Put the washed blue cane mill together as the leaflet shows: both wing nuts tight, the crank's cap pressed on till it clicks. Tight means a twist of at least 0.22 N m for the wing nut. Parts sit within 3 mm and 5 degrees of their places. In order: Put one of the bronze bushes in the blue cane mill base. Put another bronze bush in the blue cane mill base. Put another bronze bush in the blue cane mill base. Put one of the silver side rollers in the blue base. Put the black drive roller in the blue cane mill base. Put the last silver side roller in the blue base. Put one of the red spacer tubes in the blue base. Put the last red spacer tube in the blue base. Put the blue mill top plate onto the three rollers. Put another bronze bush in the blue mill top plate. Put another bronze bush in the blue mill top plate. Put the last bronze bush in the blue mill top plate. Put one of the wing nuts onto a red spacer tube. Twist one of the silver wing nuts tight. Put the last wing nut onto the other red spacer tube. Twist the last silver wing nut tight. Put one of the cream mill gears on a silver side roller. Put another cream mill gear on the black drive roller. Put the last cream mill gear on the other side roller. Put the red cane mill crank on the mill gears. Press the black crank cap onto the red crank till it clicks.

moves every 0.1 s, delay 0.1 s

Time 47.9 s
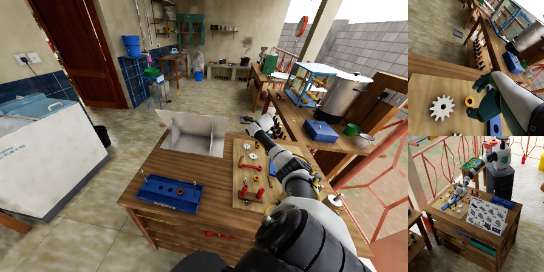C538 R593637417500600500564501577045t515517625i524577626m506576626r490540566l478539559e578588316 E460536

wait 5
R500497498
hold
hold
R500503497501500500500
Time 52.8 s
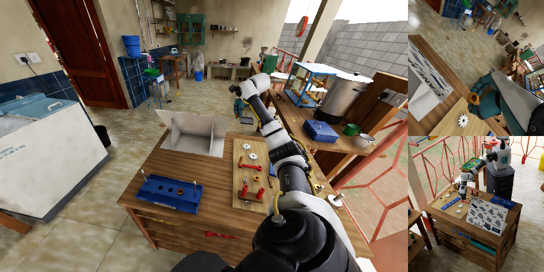C538 R549586418500600501486499599025t516526624i524565626m506565625r490543556l478541551e571578325 E460536

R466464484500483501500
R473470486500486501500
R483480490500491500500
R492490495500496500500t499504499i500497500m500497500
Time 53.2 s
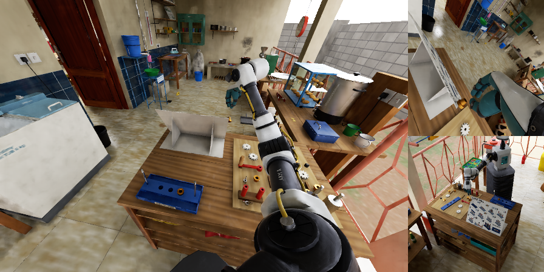C538 R537573413499600501465499594005t517539621i522557623m506560623r490543556l478541551e562576330 E460536

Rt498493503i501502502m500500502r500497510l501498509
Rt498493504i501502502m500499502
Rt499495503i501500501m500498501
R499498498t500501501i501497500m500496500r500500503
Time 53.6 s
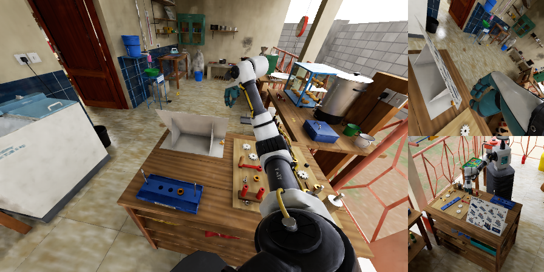C538 R535572412499600501464499593010t515534624i523558625m506559625r490540565l479539558e560576331 E460536

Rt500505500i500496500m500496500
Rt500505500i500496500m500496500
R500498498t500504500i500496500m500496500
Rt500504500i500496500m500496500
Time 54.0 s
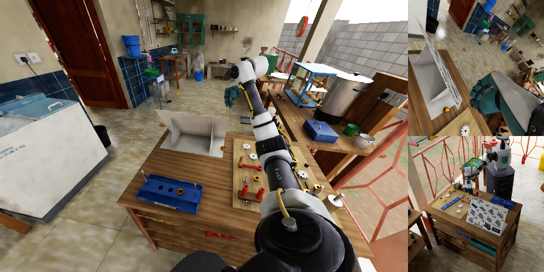C538 R535572412499600501464499593000t515538624i524553625m506554625r490540566l479539560e560576331 E460536

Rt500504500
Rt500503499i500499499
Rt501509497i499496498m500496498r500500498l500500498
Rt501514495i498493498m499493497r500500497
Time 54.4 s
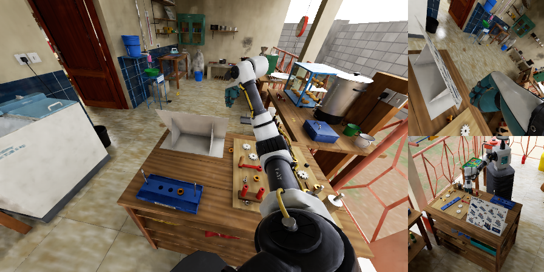C538 R535572412499600501464499593000t515541624i524551625m506551625r490540566l479539560e560576331 E460536

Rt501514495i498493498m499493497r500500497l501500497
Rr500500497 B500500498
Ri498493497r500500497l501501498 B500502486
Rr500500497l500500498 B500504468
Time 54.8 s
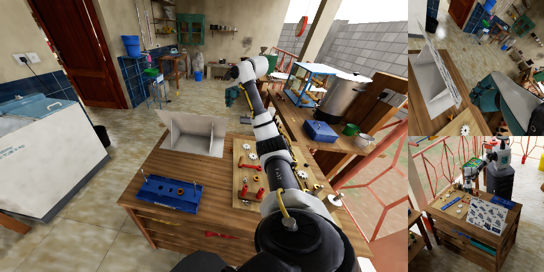C538 R535572412499600501464499593000t515543624i524550625m506549625r490540562l479539556e560576331 E460536

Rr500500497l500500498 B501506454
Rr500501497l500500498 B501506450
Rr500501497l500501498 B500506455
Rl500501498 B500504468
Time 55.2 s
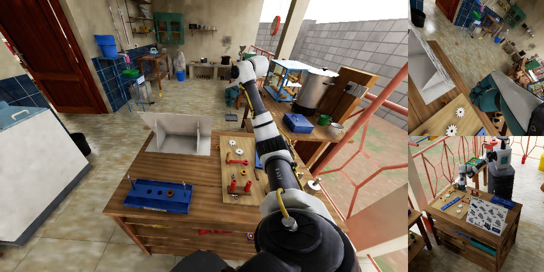C538 R535572412499600501464499593000t515543624i524550625m506549625r490541559l479540554e559576333 E460536

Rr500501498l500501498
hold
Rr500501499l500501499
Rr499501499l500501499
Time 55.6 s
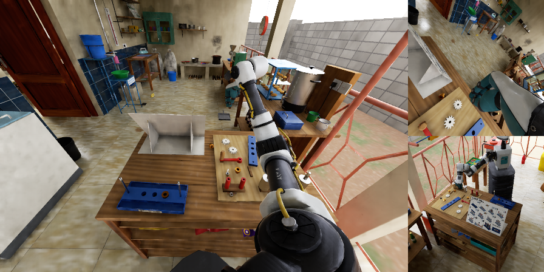C538 R535572412499600501464499593000t515543624i524550625m506549625r490542557l478541552e560576331 E460536

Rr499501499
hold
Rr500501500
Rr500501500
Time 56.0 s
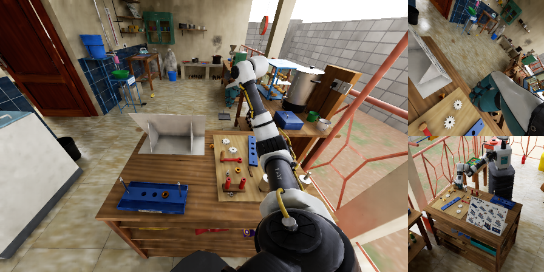C538 R535572412499600501464499593000t515543624i524550625m506549625r490543556l478542551e560576331 E460536

hold
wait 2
R496510500502496499500t501511496i498495498m500496498
R493524503504491498500t501500498i500504500m501505499r500498502l500499501
R489538505505486496500t500484501i502516501m501519502r500499504l501499504
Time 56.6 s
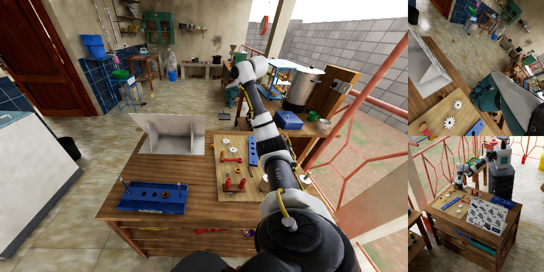C538 R535573413500600502462498593000t515543624i523550625m506549625r490543556l478542551e561577331 E460536

R487545507506484495500t500478501i501521501m500523501r500498509l501498508
R485550507507482495500t500477501i500517500l501498507
R485549507507482495500t500486500i499513499m500511499r500499505
R487545505507481496500r500500502
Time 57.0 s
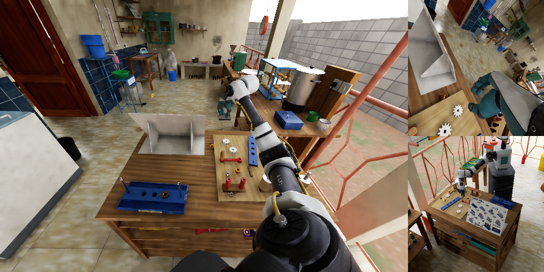C538 R530591416505599509444495582031t515524625i524569626m506571626r490541564l479540558e565583326 E460536

R488539503507482496500l500500501
R491532500508482495500r500500501
R492527498507482495500
R493524497507482495500
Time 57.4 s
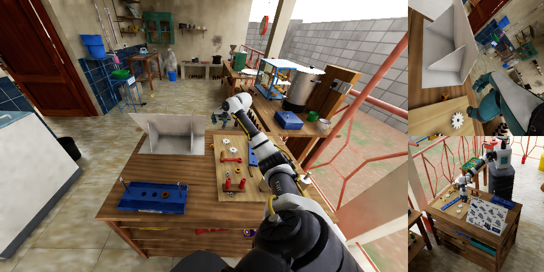C538 R526608418508598520424492565044t515518624i524576625m507576625r490541566l479539560e565589323 E460536

R494522497507482496500
R495520496507482495500
R495518495507481495500
R495518494507481495500
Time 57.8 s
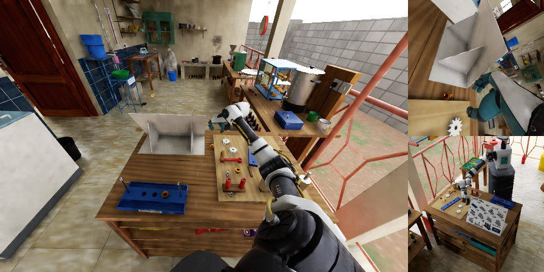C538 R523617418508595531410493543044t515518624i524576625m507576625r490541566l478539560e566592321 E460536

R496517495507482496500
R496516494507482495500
R496516494507482495500
R496516494507481495500
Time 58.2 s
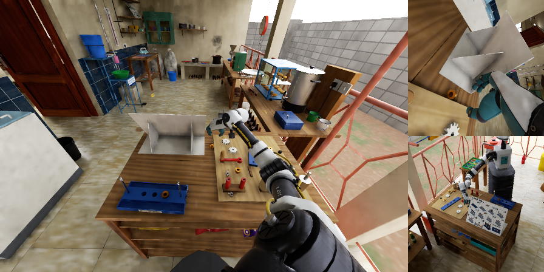C538 R521625417505591542402497518044t515518624i524576625m507576625r490541566l478539560e566594320 E460536

R496516495507482495500
R495516495507482495500
R496516495506482495500
R496516495506482495500
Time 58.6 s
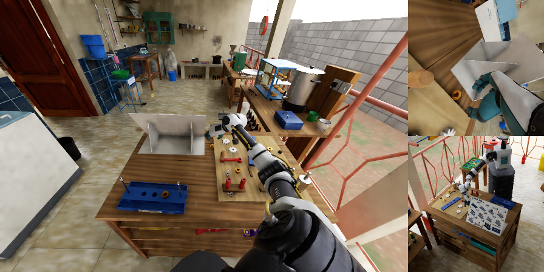C538 R519632416499586551400503493044t515518624i524576625m507576625r490541566l478539560e565596319 E460536

R497515495506483496500
R498512495505486496500
R498508496504489497500
R498503497
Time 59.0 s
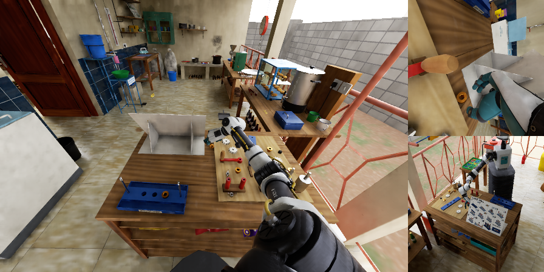C538 R518639415492582557405510471044t515518624i524576625m507576625r490541566l478539560e562598320 E460536

R499500498501498500500
hold
hold
hold
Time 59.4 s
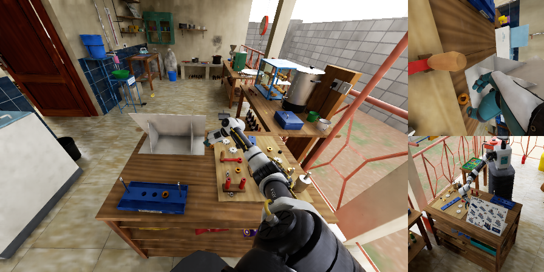C538 R517640415490581558407512466044t515518624i524576625m507576625r490541566l478539560e561598320 E460536

hold
hold
R501497499
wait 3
R501505501500499499500
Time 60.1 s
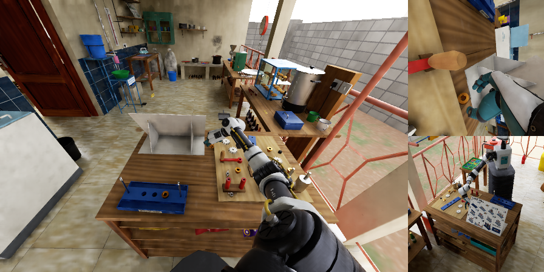C538 R518640415490581558407512467044t515518624i524576625m507576625r490541566l478539560e561598320 E460536

R501511503500498499500
R500514504
R499513504
R499513503
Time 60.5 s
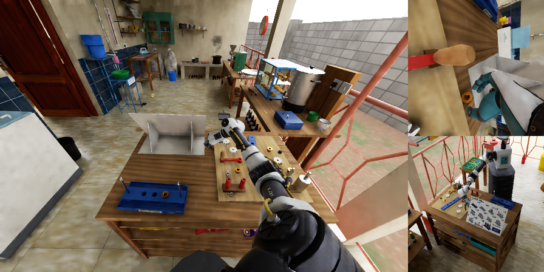C538 R518644416489581557407513465044t515518624i524576625m507576625r490541566l478539560e557598321 E460536

R499511503
R499507501
hold
hold
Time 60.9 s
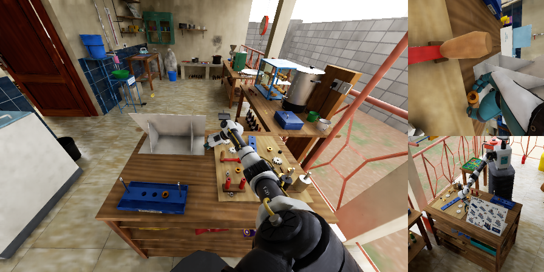C538 R518649418489581557407513465044t515518624i524576625m507576625r490541566l478539560e553599323 E460536

Rt500505500i500496500m500495500
hold
Rt500505500m500495500
Rt500504500i500496500m500495500
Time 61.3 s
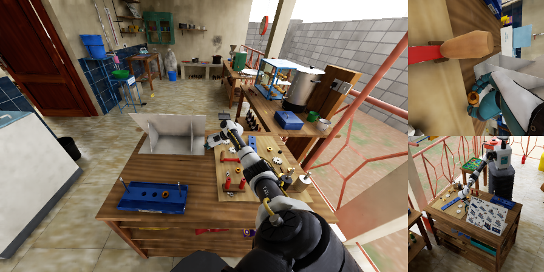C538 R518649418489581557407513465036t515521624i524572625m507572625r490541566l478539560e553599323 E460536

Rt500504500m500495500
Rt500504500i500496500m500495500
Rt500504500i500496500m500495500
Rt501500500m500501500
Rt501502499i500501500m500499499
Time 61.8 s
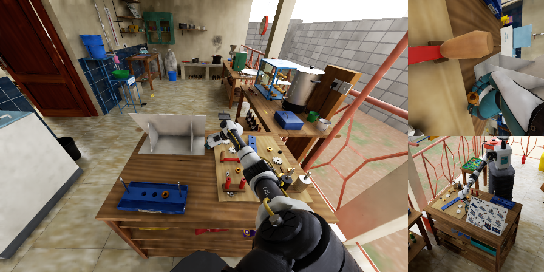C538 R518649418489581557407513465029t515524625i524568625m507567626r490541566l478539560e553599323 E460536

Rt501509498i499498499m500496498r500500499l500500499
Rt502517496i499495498m499492497r500500497l501500497
Rt502518495i499492498m499491497
Rr500500497
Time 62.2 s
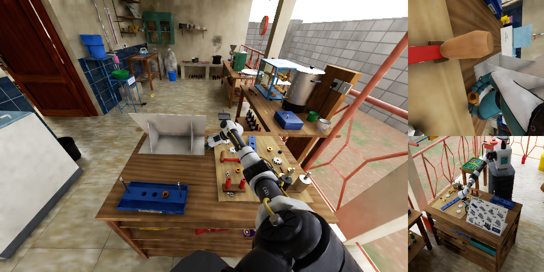C538 R518649418489581557407513465027t514526624i523568625m506566625r490541565l478539559e553599323 E460536

R500498498r500500497l501500497
Rt502513497m500496499
R500496498t502511497m501497499r500500497
R499490497499500500500r500501497l500500498
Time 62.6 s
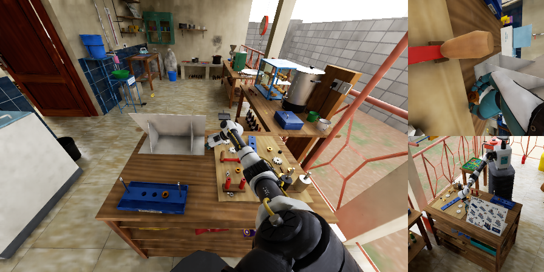C538 R518649418489581557407513465024t514528623i524568625m506564624r490540561l479539555e553599323 E460536

R497484495497501500500l500500498
R494483490494503500500
R491487485490506500500r500501498l500501498
R487489481487508500500t501514497i498491498m500496499
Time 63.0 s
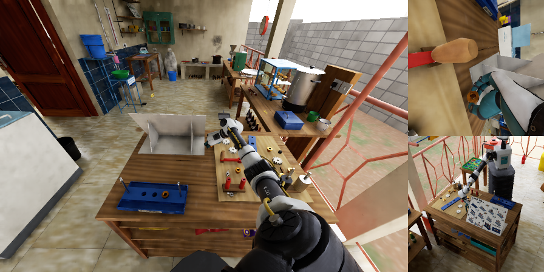C538 R517645416490584554407511466024t515527624i524568625m506564624r490541558l479539553e554598322 E460536

R485490479484509501500t502516496i498490498m500495498r500501498
R483490477483509501500t502518495i498489497m500494498l500501499
R483491477483510501500t502517495r499501499
R483491476483510500500t502518495i498487497m500493498
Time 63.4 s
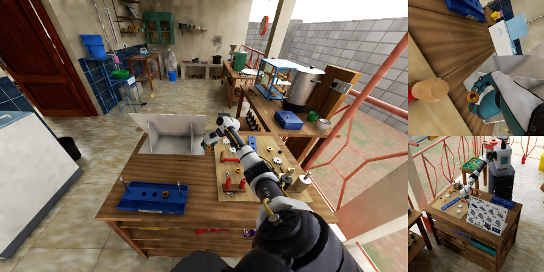C538 R512643408495593537403505476024t515528624i524568625m506564624r490542557l479540551e553599322 E460536

R485491476482510500500l500501500
R485492477482509500500
R484493477482509501500
R484496477483510501500
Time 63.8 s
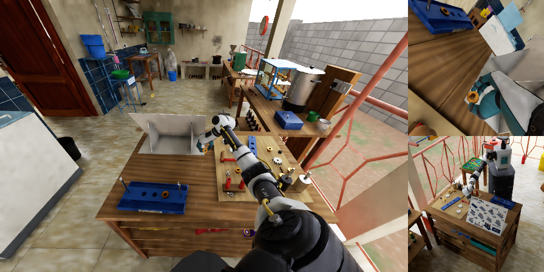C538 R505640399498599514401500489023t514528624i524568625m506563625r490543556l478542551e551601322 E460536

R485499477483510500500
R485502477483510500500
R484503477482509501500
R485505477482509501500
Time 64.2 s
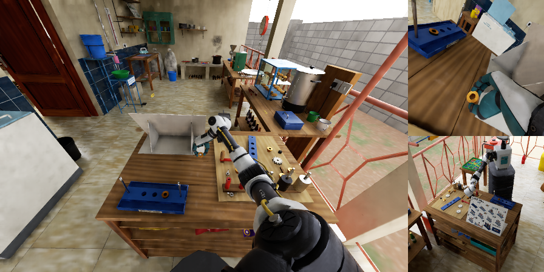C538 R499640389498600491400498502023t514528624i524568625m506563625r489543556l478542551e548603321 E460536

R485505477483510501500
R485506477483510500500
R485506477483510500500
R486506477483509501500
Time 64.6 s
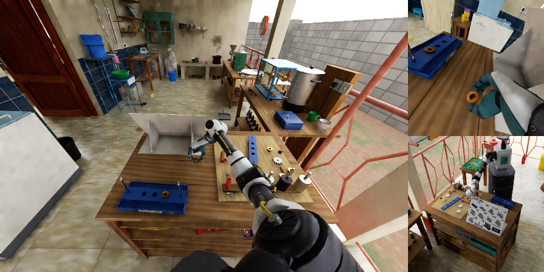C538 R493643380494594467401499516023t514528624i524568625m506563625r489543556l478542551e547605319 E460536

R486506478484509501500
R489504483487507500500
R492503487490505500500
R495500492
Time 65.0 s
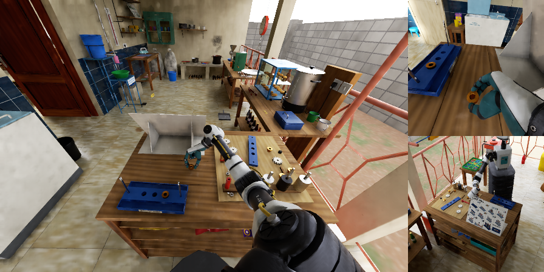C538 R487646371488585449404503528023t514528624i524568625m506563625r489543556l478542551e546608317 E460536

hold
R500498498500501500500
hold
hold
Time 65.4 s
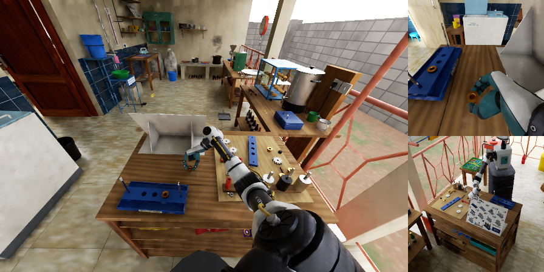C538 R486646369487582445405505530023t514528624i524568625m506563625r489543556l478542551e545609316 E460536

hold
R500499500496500500500
R500501500492500501500
R500502501489500501500
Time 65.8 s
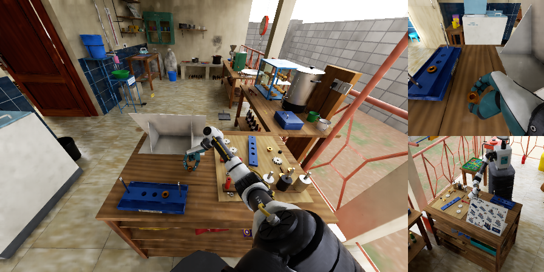C538 R486646369487582444405505530023t514528624i524568625m506563625r489543556l478542551e545609317 E460536

R501502501488500501500
R501501501489500500500
R500501500492500500500
R500501499m500495498
